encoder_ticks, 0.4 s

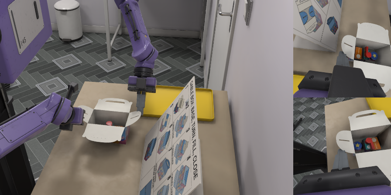R joints 6 63 126 137 -106 -55 160, 257 -64 88, 0 66 -75, 100 0 1, 0. L joints 81 37 66 97 -57 -33 -44, 464 8 87, 0 -66 -75, -100 0 0, 0. Torso joints 841. Base. Camera 601 -916 837, -10 80 -59, 99 12 0
2113,2764,3484,3610,838,1423,3871,0,2974,2464,2795,3153,1396,1675,1547,0,841,0,0,2048

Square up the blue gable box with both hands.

2185,2726,3490,3607,898,1351,3919,0,3035,2474,2761,3238,1334,1704,1647,0,843,0,0,2048
